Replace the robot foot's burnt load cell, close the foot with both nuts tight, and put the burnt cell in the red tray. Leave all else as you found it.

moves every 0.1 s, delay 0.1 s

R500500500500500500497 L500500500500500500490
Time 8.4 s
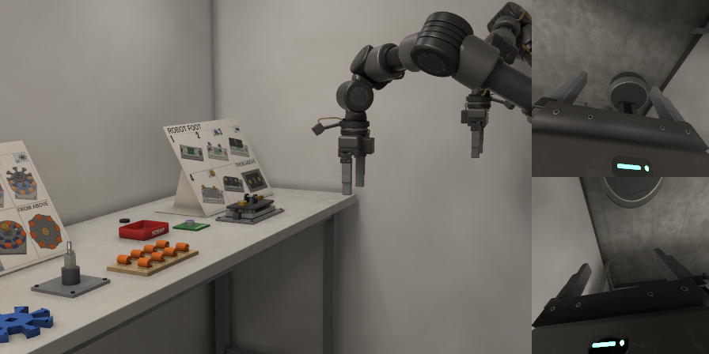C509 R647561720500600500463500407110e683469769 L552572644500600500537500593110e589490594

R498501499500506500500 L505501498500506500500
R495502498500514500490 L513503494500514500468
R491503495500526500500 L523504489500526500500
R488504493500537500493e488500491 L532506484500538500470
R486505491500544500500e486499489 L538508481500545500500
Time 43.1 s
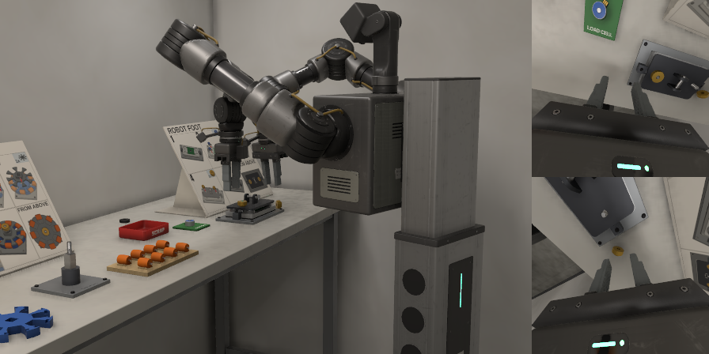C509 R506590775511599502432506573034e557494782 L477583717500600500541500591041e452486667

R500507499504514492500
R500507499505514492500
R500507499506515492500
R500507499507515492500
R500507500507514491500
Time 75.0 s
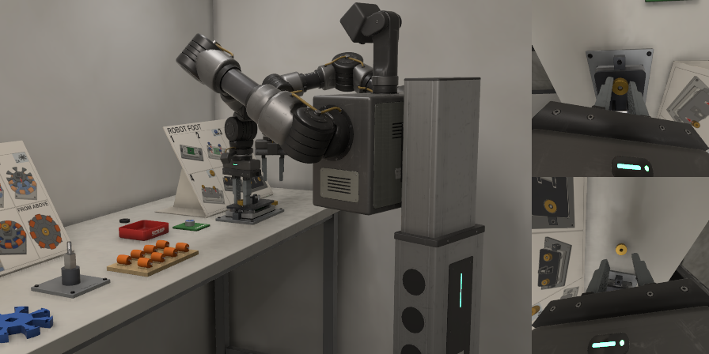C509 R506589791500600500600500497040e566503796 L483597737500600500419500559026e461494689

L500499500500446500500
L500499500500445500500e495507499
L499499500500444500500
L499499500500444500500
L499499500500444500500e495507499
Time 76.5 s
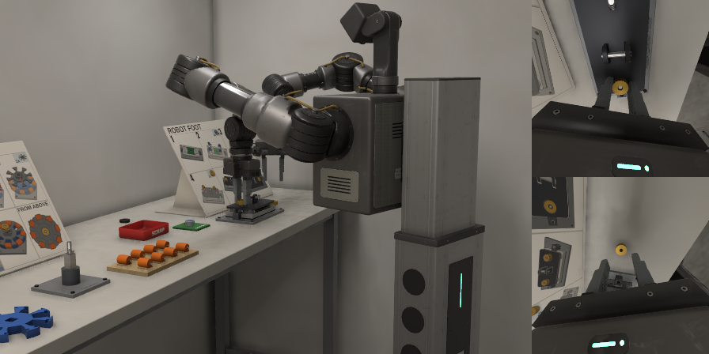C509 R507589791500600500600500497040e566503796 L483597738501600500577500436026e453506688

L499499499500444500500
L499499499500459500500e501498500
L499499498499481500500
hold
hold
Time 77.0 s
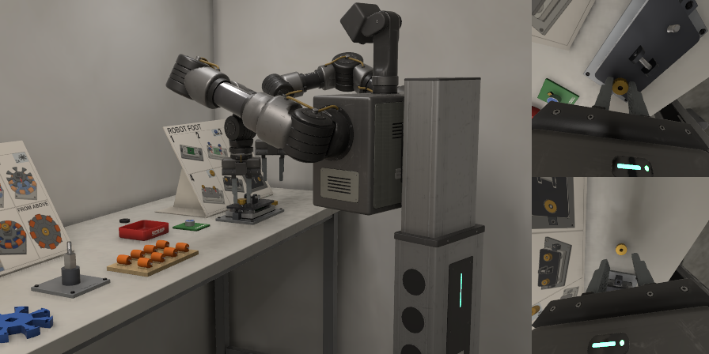C509 R507589791500600500600500497040e566503796 L483597738500600500600500500026e453506688

L500498499
L500487499
Re499496498 L499476497500503500500
L497476489500515500500
R500499498500501500503 L494482480500528500500
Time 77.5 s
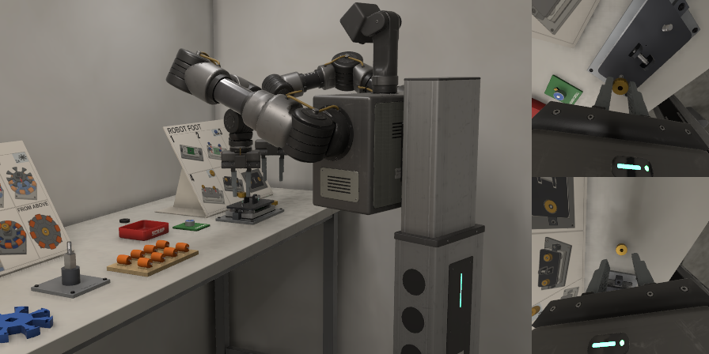C509 R506589791500600500600500497040e566503795 L483590737500600500600500496026e454502687

R496500491500503500500 L491490472500536500500
R492500482500505500504 L489496467500541500500e487490470
R487499469500508500500 L488501464500542500500e487493469
R483497459500512500506e479492479 L489503464500541500500e487497470
R481498453500514500500e475491474 L489510467499542500500e486504474
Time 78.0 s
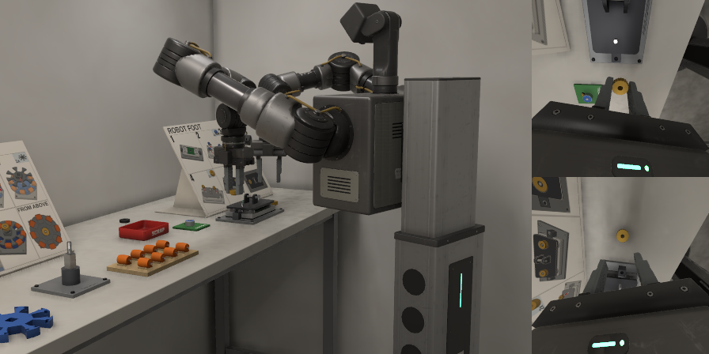C509 R502589781500600499599500487053e563503793 L478587720500600500573500432026e448496673

R480498453500514500500 L491518471499542500500e487510482
R480499453500514500500 L493527478500542500500e488516488
R480500454500514500500e474501471 L495531485500541500500
R482505458500512500500e477500471 L497531491500538500500
R486512466500510500500e481505478 L499527496500532500500
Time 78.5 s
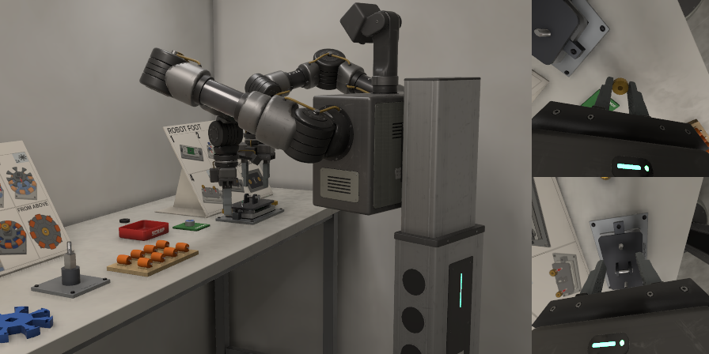C509 R492588756500600500592500462053e549501778 L474600708500600500506500400026e441503664

R493520481499506500500 L501521499500519500500
R498523495 L501514500
R501517501 L500507501
R501507501500500500460 L500503501
R500501499500500500460
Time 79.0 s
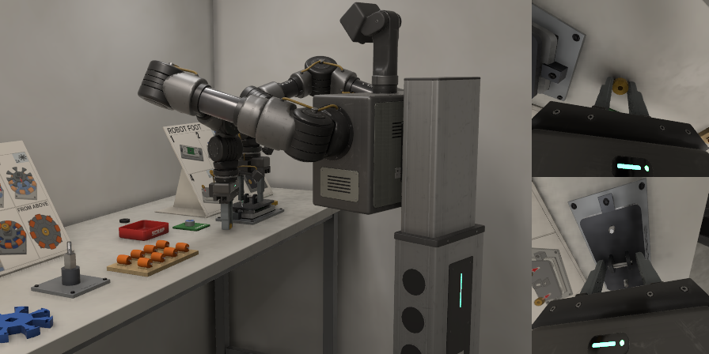C509 R489597749500600499589499455053e543506773 L474608707500600500482500402026e439510666

R500500499500500500460
R500500500500500500460
R500500501
hold
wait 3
R500492500
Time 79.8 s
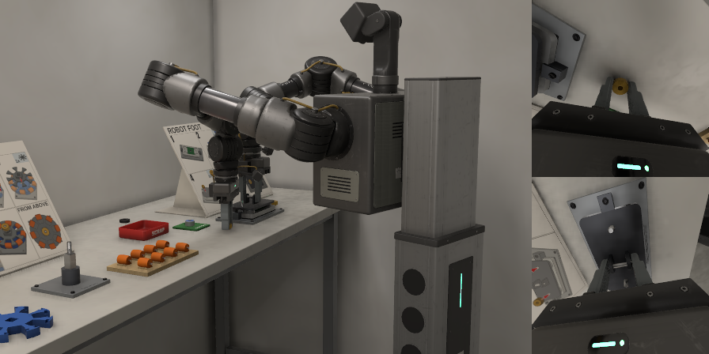C509 R489597749500600500589500455037e543507773 L474608707500600500482500402026e440510666

R500483500
R500476500
R502474503
R508476516
R516483530
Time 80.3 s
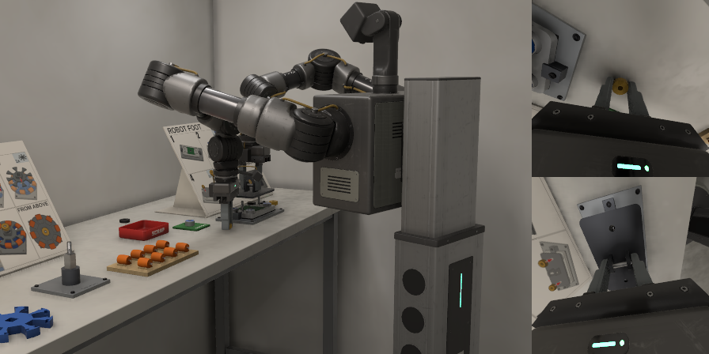C509 R490587750500600500589500455037e545501772 L474608707500600500482500402026e440510666

R522492542e527491527
R525499549e530494530
R526502550
R527502550
R527503550
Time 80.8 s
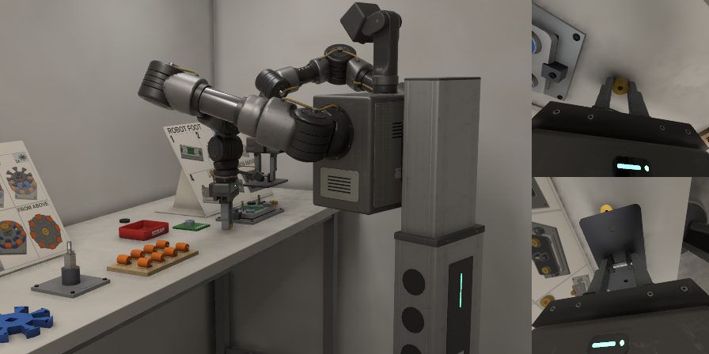C509 R502585774500600499589500455037e558497786 L474608707500600500483500402026e440510666

R526503549
R526503549
R525502547e526500516
R520502538e520499511
R513501525
